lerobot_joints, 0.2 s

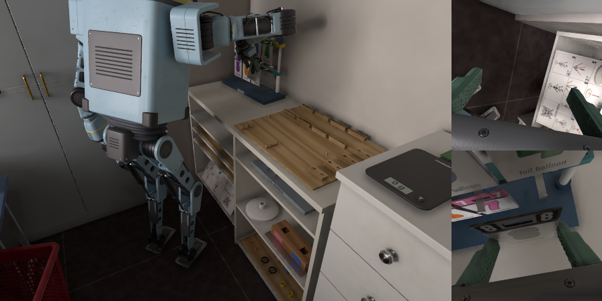R joints 108 43 -105 108 60 -80 101, 528 -240 950, 37 -21 -90, -49 -87 0, 74. L joints 1 25 -49 45 -136 -22 -114, 132 298 441, 55 -22 -80, 66 -48 58, 110. Torso joints 475. Base. Camera -882 -819 1435, 74 39 -55, 45 -89 -3
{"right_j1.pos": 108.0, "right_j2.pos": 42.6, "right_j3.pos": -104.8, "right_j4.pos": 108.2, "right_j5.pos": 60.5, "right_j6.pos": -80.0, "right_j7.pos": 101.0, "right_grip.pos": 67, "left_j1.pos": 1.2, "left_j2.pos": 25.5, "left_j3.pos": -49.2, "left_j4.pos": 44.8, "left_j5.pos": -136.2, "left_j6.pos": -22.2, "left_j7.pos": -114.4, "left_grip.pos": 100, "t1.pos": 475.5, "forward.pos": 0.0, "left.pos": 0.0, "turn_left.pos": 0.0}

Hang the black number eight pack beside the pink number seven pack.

{"right_j1.pos": 107.2, "right_j2.pos": 43.3, "right_j3.pos": -105.1, "right_j4.pos": 108.5, "right_j5.pos": 59.4, "right_j6.pos": -79.3, "right_j7.pos": 101.0, "right_grip.pos": 58, "left_j1.pos": 1.2, "left_j2.pos": 25.5, "left_j3.pos": -49.1, "left_j4.pos": 44.8, "left_j5.pos": -136.2, "left_j6.pos": -22.1, "left_j7.pos": -114.5, "left_grip.pos": 100, "t1.pos": 475.5, "forward.pos": 0.0, "left.pos": -0.1, "turn_left.pos": 0.0}
